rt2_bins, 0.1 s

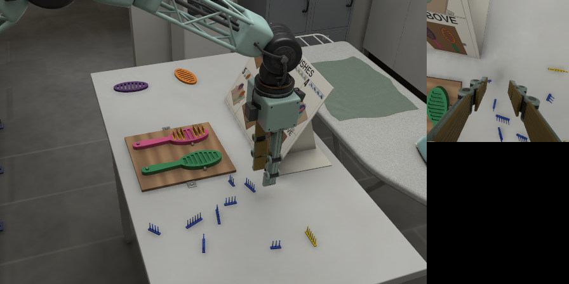R 1014 -177 975, -1 1 -100, 1 -100 -1, 52. Base. Camera 577 -1039 1779, 26 76 -60, 95 -32 1

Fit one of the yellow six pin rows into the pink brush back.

0 134 111 128 128 128 128 179 128 128 128
